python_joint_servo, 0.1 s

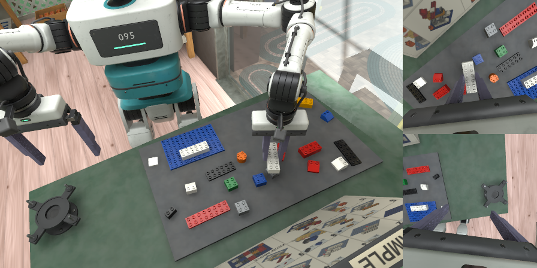R joints 120 29 -103 82 -64 97 -129, 494 -154 237, 0 0 -100, 0 -100 0, 128. L joints 102 59 -101 89 95 -89 17, 498 369 86, 1 1 -100, -20 -98 -1, 30. Torso joints 350. Base. Camera 896 177 718, -64 0 -77, 13 99 -10
right.servo_j([2.102, 0.506, -1.790, 1.423, -1.122, 1.687, -2.249])
right.gripper.move(0.128)
left.servo_j([1.772, 1.030, -1.758, 1.548, 1.664, -1.551, 0.302])
left.gripper.move(0.030)
torso.move(0.350)
base.move(0.000, 0.000, 0.000)

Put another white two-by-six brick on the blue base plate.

right.servo_j([2.103, 0.507, -1.790, 1.423, -1.122, 1.688, -2.249])
left.servo_j([1.791, 1.037, -1.757, 1.763, 1.681, -1.552, 0.259])
left.gripper.move(0.021)
torso.move(0.348)
